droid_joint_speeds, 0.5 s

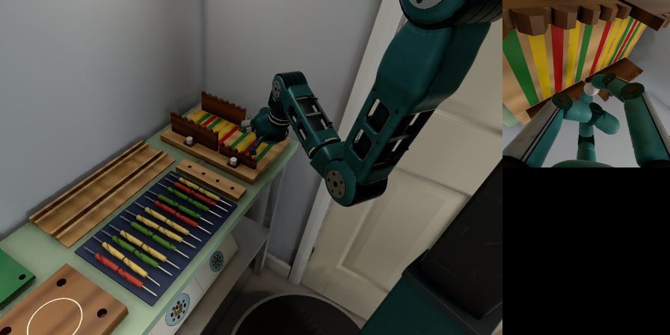R joints 12 -1 109 1 -100 -8, 484 -70 73, 74 -5 -67, 67 -4 74, 25, tips 0 29 106, 15 8 155, -14 8 155. Torso joints 723. Base. Camera -108 453 653, 54 -50 -67, -60 -79 10

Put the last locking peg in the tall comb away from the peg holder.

[0.00, 0.00, 0.01, 0.00, -0.02, 0.00, 0.93, 0.000, 0.000, 0.000, 0.000, 0.000, 0.000, 0.000, 0.000, 0.000, 0.072, 0.000, 0.000, 0.000]
